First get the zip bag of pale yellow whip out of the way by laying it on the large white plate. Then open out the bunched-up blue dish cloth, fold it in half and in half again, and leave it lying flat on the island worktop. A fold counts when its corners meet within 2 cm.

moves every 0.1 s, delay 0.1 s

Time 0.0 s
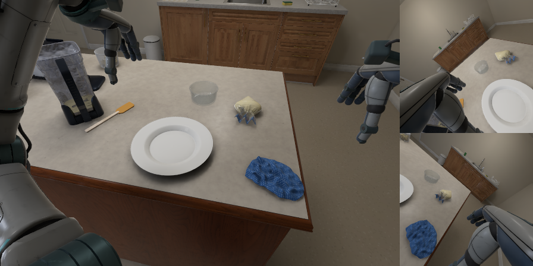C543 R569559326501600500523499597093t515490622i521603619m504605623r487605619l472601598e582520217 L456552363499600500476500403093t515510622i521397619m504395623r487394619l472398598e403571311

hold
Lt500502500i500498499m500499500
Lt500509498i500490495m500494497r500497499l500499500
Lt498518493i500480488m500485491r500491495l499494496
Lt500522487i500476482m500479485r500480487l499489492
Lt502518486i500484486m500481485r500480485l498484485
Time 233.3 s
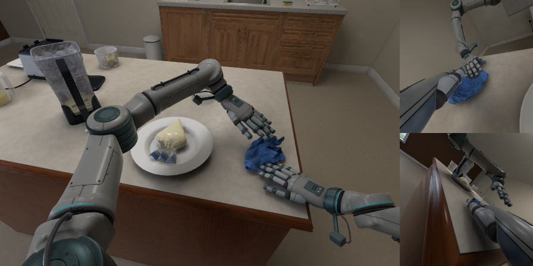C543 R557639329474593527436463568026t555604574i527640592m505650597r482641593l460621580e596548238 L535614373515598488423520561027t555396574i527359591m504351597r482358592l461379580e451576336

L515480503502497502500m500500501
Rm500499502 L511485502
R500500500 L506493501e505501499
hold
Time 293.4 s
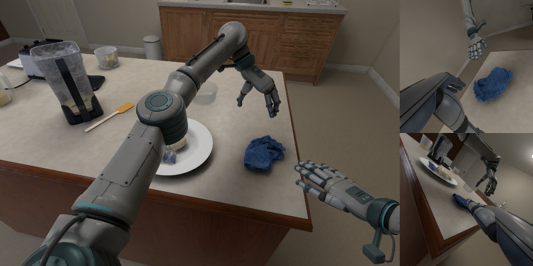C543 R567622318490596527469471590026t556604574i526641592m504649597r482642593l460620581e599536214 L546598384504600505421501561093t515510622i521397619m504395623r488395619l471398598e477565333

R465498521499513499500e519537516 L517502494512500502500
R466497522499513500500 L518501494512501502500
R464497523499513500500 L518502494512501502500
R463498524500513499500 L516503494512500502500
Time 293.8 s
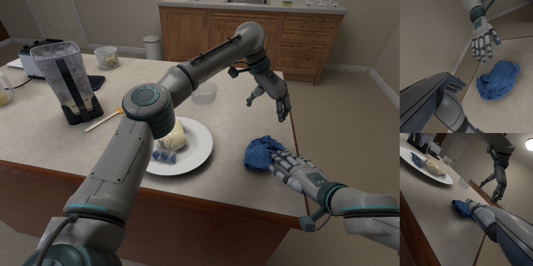C543 R552621327496596526487474596026t556604574i526641592m504649597r482642593l460620581e602546225 L553599382501597523421487560093t515510622i521397619m504395623r488395619l471399598e472562333

R468506525500514499500 L515511492510500501500
R478517526501513500500 L514521491506501501500
R487526523502510500500 L511529492503501500500
R494531516503507500500 L508534493
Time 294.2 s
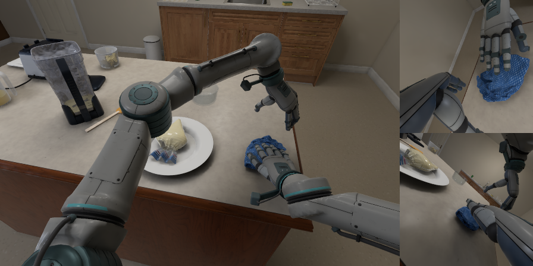C543 R542627338501596527505473596026t556604574i526641592m504649597r482642593l460620581e595552243 L559607378499594533422479559093t515510622i521397619m504395623r488395619l471399598e471563333

R498529508 L503531495
R499523503502501499500 L500524497
R500513500 L500514498
hold
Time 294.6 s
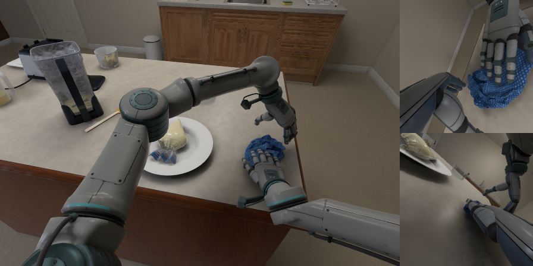C543 R541637340503596530508470595027t556604574i526641592m504651595r482642592l460620581e594560248 L560618377500594533422479559093t515510622i521397619m504395623r488395619l471399598e470566334

Rt500500501m500499502 L500500500
hold
Rm500498503
L496498493
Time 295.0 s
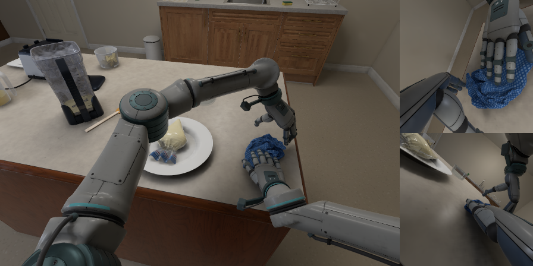C543 R541637340503595530508470595027t556604575i526641592m504651595r482642592l460620581e594560248 L560618377500594533422479559093t515510622i521397619m504395623r488395619l471399598e469566334

Rm500497503 L492496485
Ri501499500m500497504 L490496486
L491499489
L492500491
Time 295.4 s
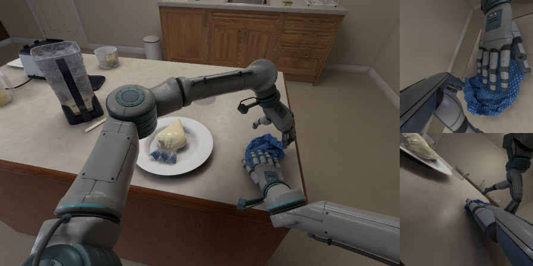C543 R541637340503595530508470595027t556604575i527640592m504650596r482642592l460620581e594560248 L556617371500594533422479559093t515510622i521397619m504395623r488395619l471399598e462564335

L493500492
Ri499500501 L494500495
hold
Rm500498502
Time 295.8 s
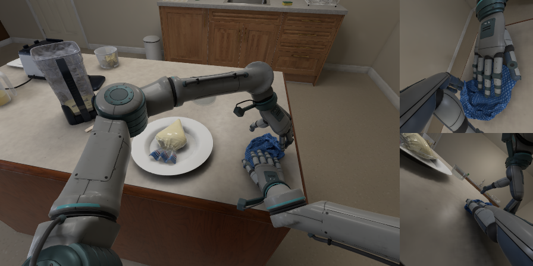C543 R541637340503595530508470595027t556604575i527640592m504650597r482642592l460620581e594560248 L553617369500594533422479559093t515510622i521397619m504395623r488395619l471399598e458563335

hold
Rm500497503
hold
L502499502
Ri501500500 L506497505
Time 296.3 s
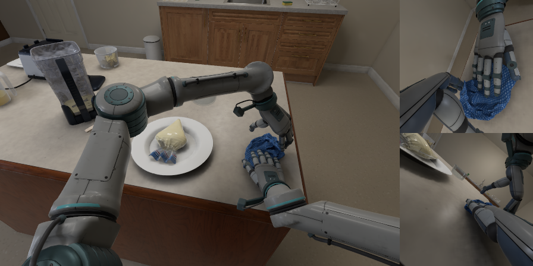C543 R541637340503595530508470595026t556604575i526640592m504650597r482642592l460620581e594560248 L553617369500595533422479559093t515510622i521397619m504395623r488395619l471399598e459563335

L510494508
L512489510
L510486509
L506486506
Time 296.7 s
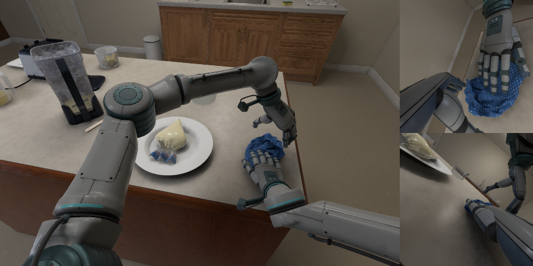C543 R541637340503595530508470595027t556604575i527640592m505650597r482642592l460620581e594560247 L558613372500595533422479559093t515510622i521397619m504395623r488395619l471399598e466562334

L502489502
hold
Rm500497504
hold
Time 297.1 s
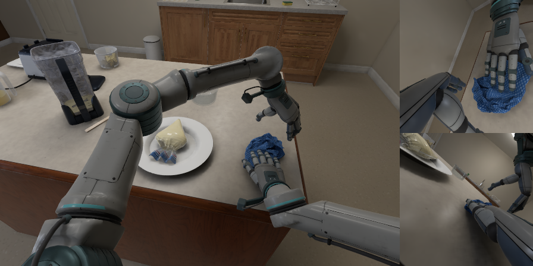C543 R541637340503595530508470595027t556604575i527640592m505650597r482642592l460620581e594560248 L559609373500594533422479559093t515510622i521397619m504395623r488395619l471399598e467561334

hold
L495498495503500499500
L490496490505501497500
L488495488506502495500e470499501
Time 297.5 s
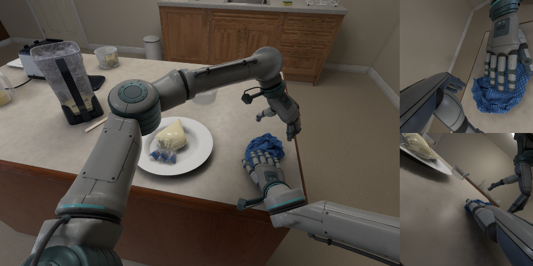C543 R541637340503595530508470595027t556604575i527640592m505650597r482642592l460620581e594560247 L557609371501593536422479558093t515510622i521397619m504395623r488395619l471399598e461560334

Rm499497503 L489498488505502496500e472503500
L493505491503501497500
L497511494
L499516497501500500500
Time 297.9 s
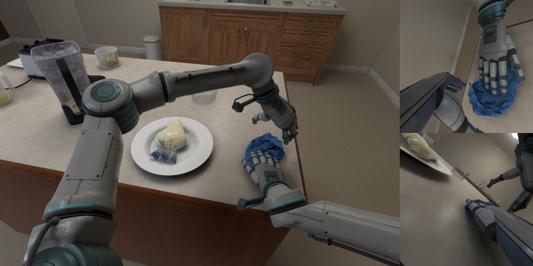C543 R541637340503595530508470595026t556604575i527640592m504649597r482642592l460620581e594560248 L554609367507591541422479559093t515510622i521397619m504395623r488395619l471399598e453561334

L500517499
L500516499
Rm500498502 L500516499
L501515500
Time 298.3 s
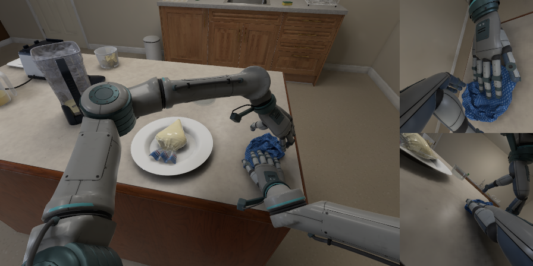C543 R541637340503595530508470595026t556604575i527640592m504649597r482642592l460620581e594560248 L553616366507590542422479558093t515510622i521397619m504395623r488395619l471399598e452563335

L501513500
L500508500
Ri499500500 L500503500
hold
